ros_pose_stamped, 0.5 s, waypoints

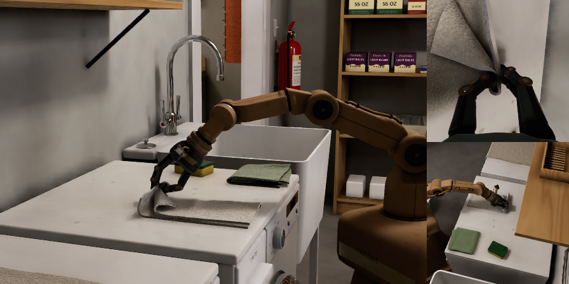R 571 -260 40, 60 -31 -74, 49 -59 64, 2, tips 0 -10 123, 10 6 125, -10 6 124. Camera 1028 967 415, -43 -88 -20, -90 44 -1
pose: {position: {x: 0.5709, y: -0.2602, z: 0.0405}, orientation: {x: 0.860, y: 0.359, z: 0.235, w: 0.275}}
gripper: {position: 0.0016}
thumb: {thumb_x: 0.0000, thumb_y: -0.0101, thumb_z: 0.1230}
index: {index_x: 0.0097, index_y: 0.0057, index_z: 0.1252}
middle: {middle_x: -0.0097, middle_y: 0.0061, middle_z: 0.1242}

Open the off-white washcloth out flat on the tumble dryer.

pose: {position: {x: 0.5706, y: -0.2603, z: 0.0403}, orientation: {x: 0.860, y: 0.359, z: 0.235, w: 0.276}}
gripper: {position: 0.0382}
thumb: {thumb_x: 0.0000, thumb_y: -0.0279, thumb_z: 0.1223}
index: {index_x: 0.0097, index_y: 0.0275, index_z: 0.1225}
middle: {middle_x: -0.0097, middle_y: 0.0269, middle_z: 0.1229}
